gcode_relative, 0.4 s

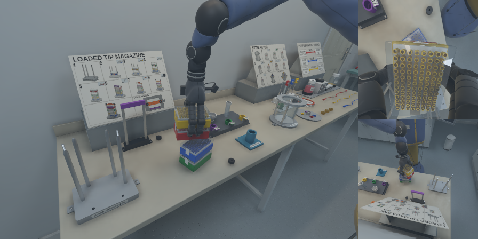R 684 -160 188, 1 0 -100, -66 75 0, 76, tips 0 -51 177, 15 48 178, -15 48 178. Base. Camera 433 357 542, 44 -74 -50, -85 -53 4

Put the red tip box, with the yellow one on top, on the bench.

G91 G1 X20.3 Y14.6 Z6.2 A0.0 B0.2 C-17.0 S61.1
